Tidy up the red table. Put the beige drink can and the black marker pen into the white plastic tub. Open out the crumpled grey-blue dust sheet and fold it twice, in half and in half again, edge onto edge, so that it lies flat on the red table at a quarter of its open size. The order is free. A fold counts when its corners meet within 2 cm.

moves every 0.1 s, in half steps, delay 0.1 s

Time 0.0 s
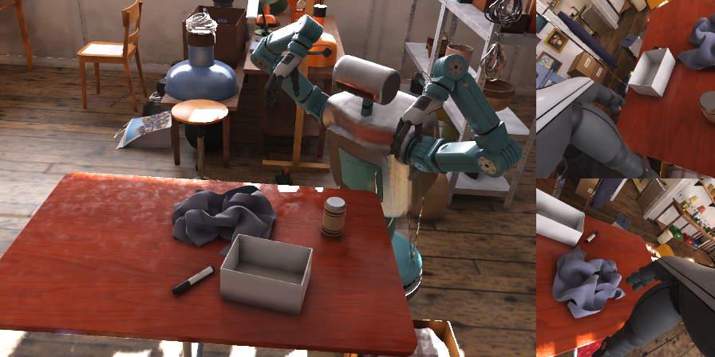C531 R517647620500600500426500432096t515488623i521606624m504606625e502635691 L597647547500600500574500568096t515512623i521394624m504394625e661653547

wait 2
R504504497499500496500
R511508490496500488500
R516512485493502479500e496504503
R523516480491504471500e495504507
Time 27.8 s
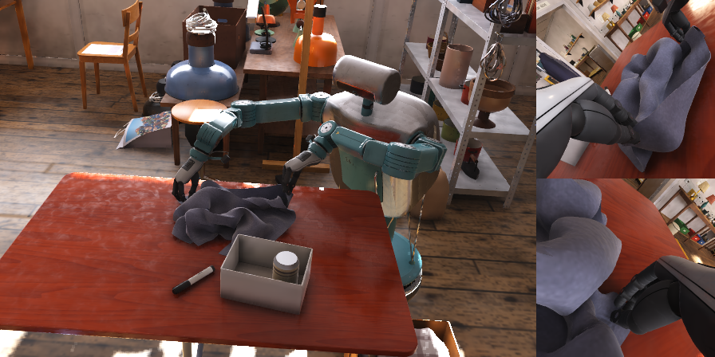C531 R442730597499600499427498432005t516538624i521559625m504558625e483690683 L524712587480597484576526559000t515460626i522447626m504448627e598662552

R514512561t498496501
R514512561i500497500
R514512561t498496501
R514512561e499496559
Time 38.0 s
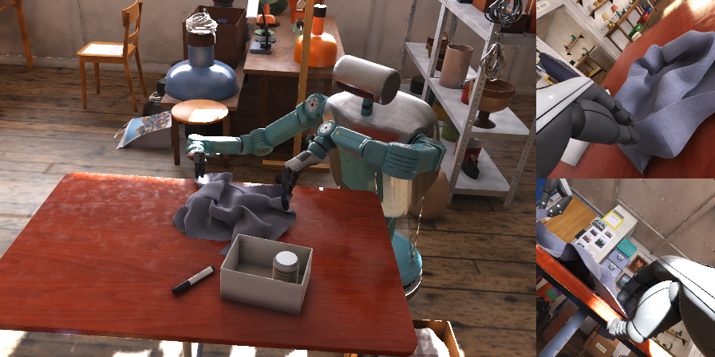C531 R447733635511553416507415447024t515527624i521567625m504564625e501736715 L524712587480597484576526559000t515460626i522447626m504448627e598662552

Rt500503500i500497500m500495500
Rt500504500i500497500m500495500
Ri500497500m500495500
Rt499504500i500497500m500495500
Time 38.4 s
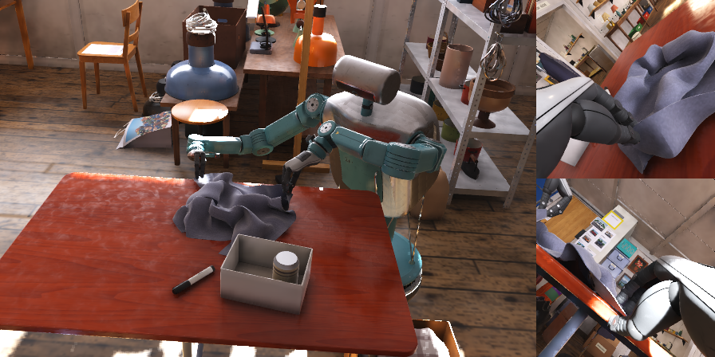C531 R447733635511553416507415447015t516531624i521564625m504558625e501736715 L524712587480597484576526559000t515460626i522447626m504448627e598662552

Rt499504500i500496500m500495500
Rt500504500m500494499
R500500500t500504500i500496500m500494499
Rt500504500i500496500m500493499
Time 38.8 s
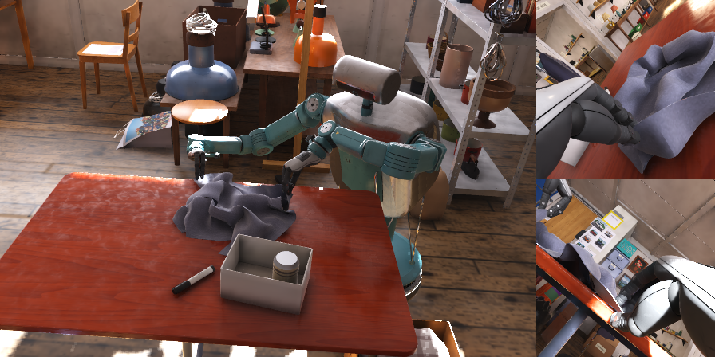C531 R447732635511553416508415448007t515535624i521559625m504554626e501736715 L524712587480597484576526559000t515460626i522447626m504448627e598662552

Rt500504500i500496500m500499499
Rt500504500i500496500
Rt500505500i500495500
Rt500506500i500494500
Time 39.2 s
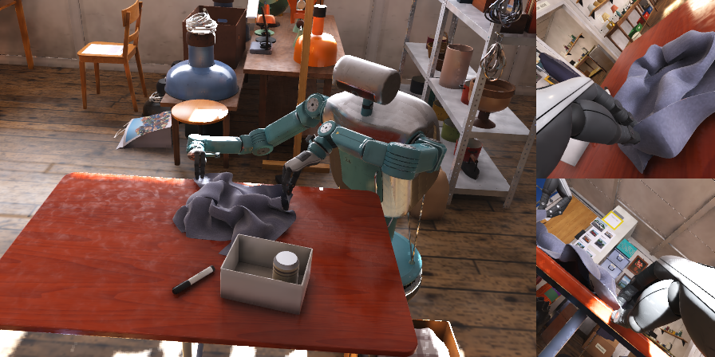C531 R447732635511553416508415448002t515538625i522556626m504553626e501736715 L524712587480597484576526559000t515460626i522447626m504448627e598662552

Rt500507499i499498499
Rt500506498i499494498m500497499
Rt501511496i499490496m501495498
Rt502515494i499486495m501493497
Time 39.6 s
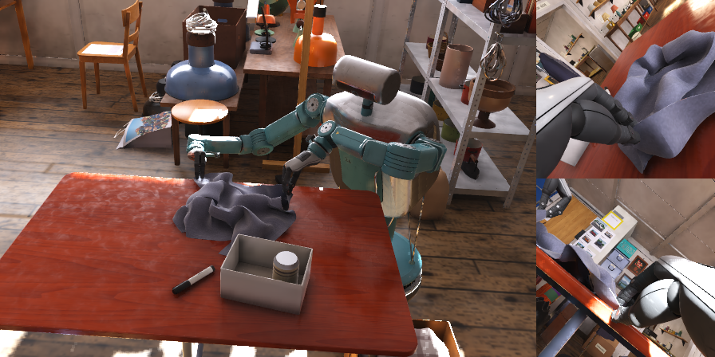C531 R447732635511553416507415448001t515540625i521557627m504554626e501736715 L524712587480597484576526559000t515460626i522447626m504448627e598662552

Rt502516494i499486495
R500504498i498486495
hold
R500504498
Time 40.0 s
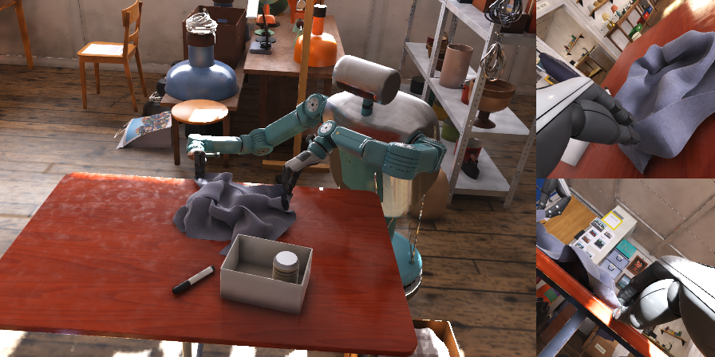C531 R447732634511553416507415448000t515542625i522556627m505552626e501736715 L524712587480597484576526559000t515460626i522447626m504448627e598662552

R500504498
hold
R500504498
hold
R500504498
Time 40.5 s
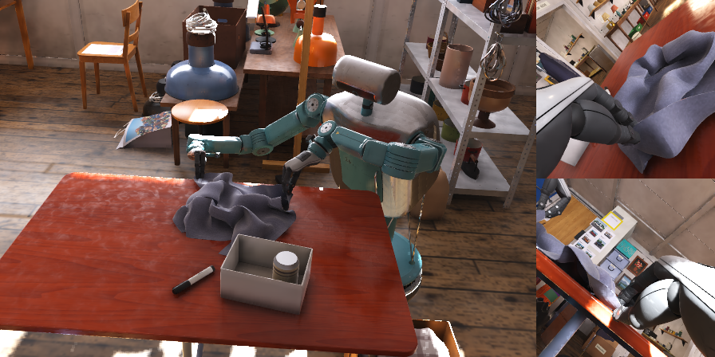C531 R447732634511553416507415448000t514542625i521556626m505552626e501736715 L524712587480597484576526559000t515460626i522447626m504448627e598662552

hold
R499504496t502511496i499489496m500495498
Rt501508497i500492497m500496498
R500504498
hold
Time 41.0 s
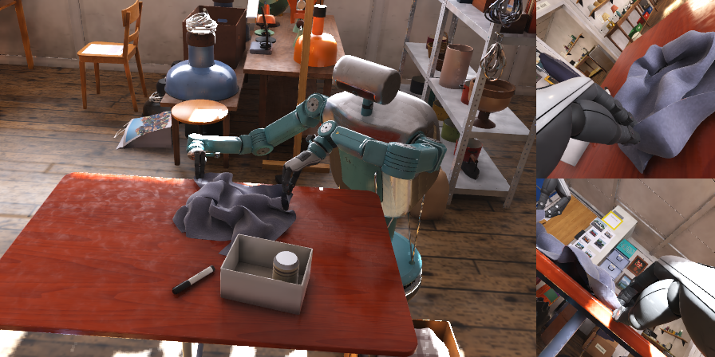C531 R447731634511553416507415448000t515541625i521555626m504552626e501736715 L524712587480597484576526559000t515460626i522447626m504448627e598662552

hold
R506482497504508501500t501509498 L498484488498502502500
R512458498507516503500e511498545 L496468476497504505500
R520432499509524507500 L494450464495506507500
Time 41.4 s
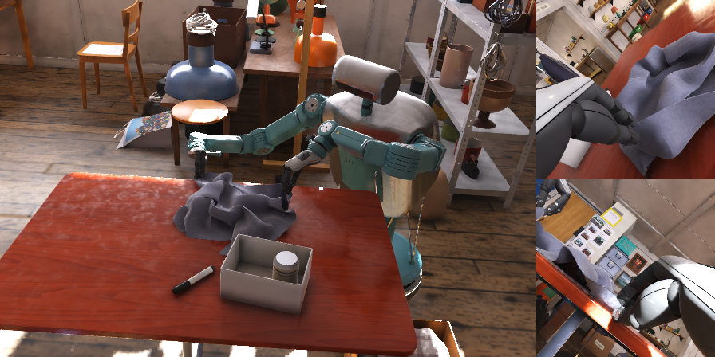C531 R448729634508555417506416446000t515541625i522554626m504552626e501736716 L523710586479596484577527558000t515460626i522447626m504448627e598662552

R524418500511530506500t501509497i499492498 L491440459495506507500
R524410500511532508500t501510496 L491436455493508509500
R526410498511532508500t501508498i499493498m500497499 L493436455493508509500e542480487
R526410498511532508500m500497499 L493436455495508509500
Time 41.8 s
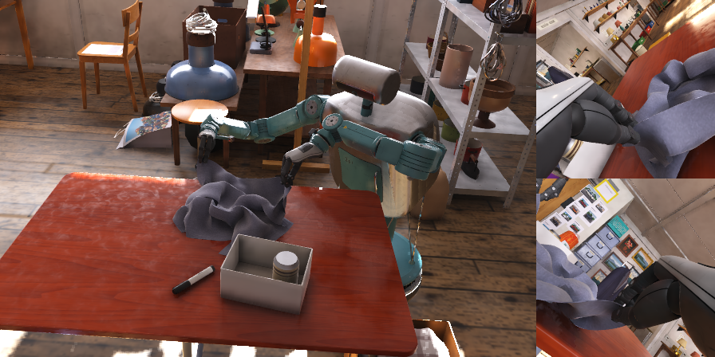C531 R452712634487562422498422438000t515540625i522554626m504552625e503731731 L521697577472594481578534553000t515460626i522447626m504448627e606659548

R526410498511532506500 L491434455495508509500
R528414495511528506500t501509497e479388544 L491440457493506509500
R527418494511526506500m500496498e481440509 L491440457493506509500
R522416496511530504500e474474478 L491438457495506509500
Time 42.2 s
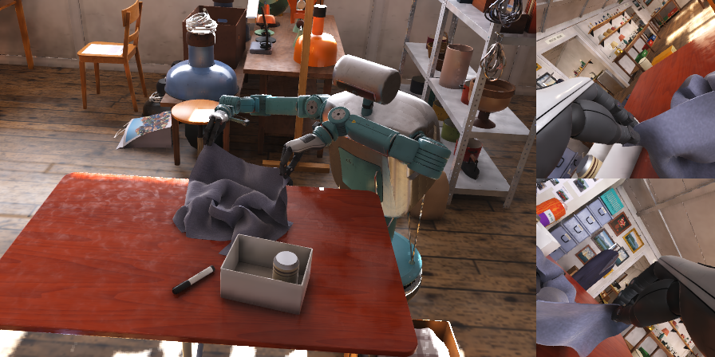C531 R457695633468567433488427432000t515541625i522554626m504553626e499707744 L519684568465591479578541548000t515460626i522447626m504449627e614657546

R520410499509532505500e467482457 L493436457495508509500
R522408498507528505500e460484442 L491434459494506511500
R522410500507526503500 L490432461492506513500
R522410500505522503500 L490430463492504513500
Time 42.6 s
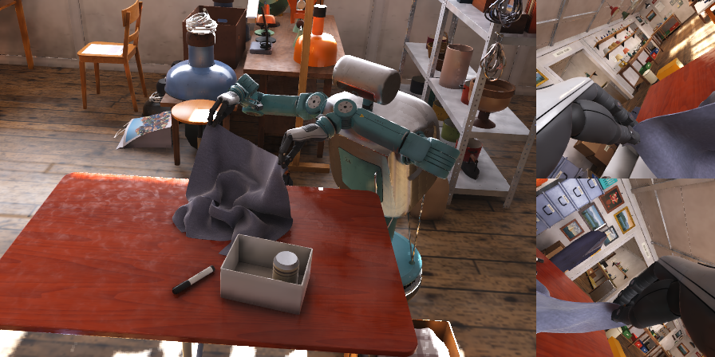C531 R461676634453570447476431431000t515541625i522554626m504552626e492703737 L517670559458588477577548542000t515460626i522447626m504449627e619655545

R524408500501518504500 L490428463492504515500e511486504
R527410502498516502500 L489426469493504517500
R527412502496514501500 L487424472491502518500
R525410504492510501500 L486422474489502520500
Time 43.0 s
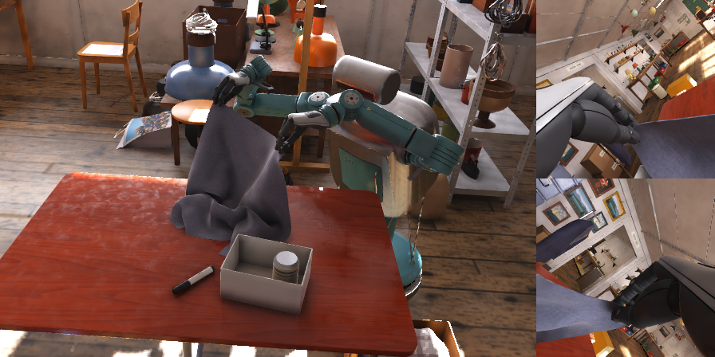C531 R466657634445570454468431435000t515541625i522554626m504552626e484695721 L514654551448581474572558537000t515460626i522447626m504449627e621653545

R525410506488506502500 L484420478489502522500
R527410506484502503500 L485418480489500522500e491486510
R527412506482500503500 L483416481488498524500e490480514
R526412508480498503500 L483416484488498524500
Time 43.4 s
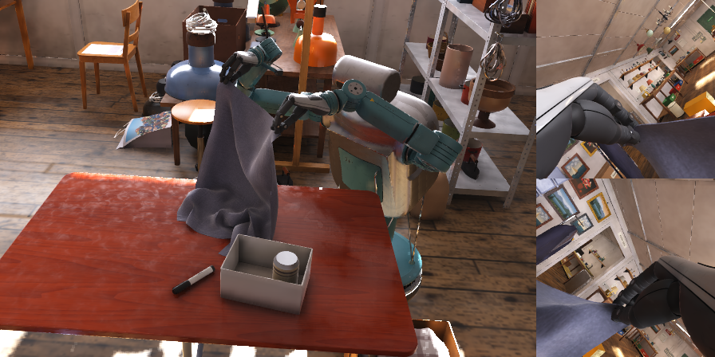C531 R471638635442565450466425443000t515541625i522554626m504552626e481685709 L510636546436570468562571532000t515460626i522447626m504449627e620651547

R525412506480498503500 L483418484488500524500
R527412506481498505500 L483416483488500524500
R529412505483498505500 L483416483488498524500
R528414508483498505500 L483416484488498524500e477486518
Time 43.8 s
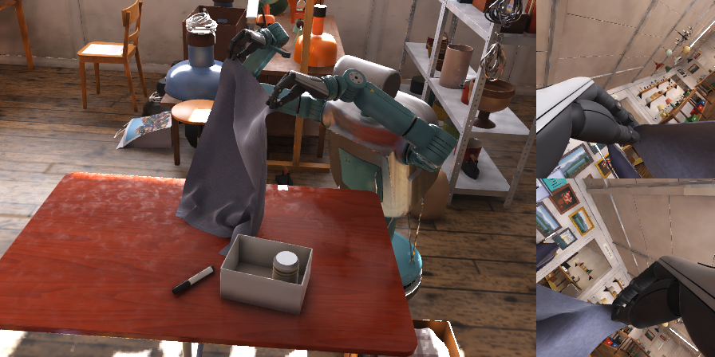C531 R477619636441555441469417453000t515540625i522554626m504552625e482675702 L506618542425555463549583526000t515460626i522447626m504449627e617648550

R527414506481498505500 L483418483488498524500e477486520
R527412506481498507500 L483418483486500525500e471488521
R527412506483496507500 L481418483486500525500e465490524
R532416507483496507500 L485420482488498524500e466486528
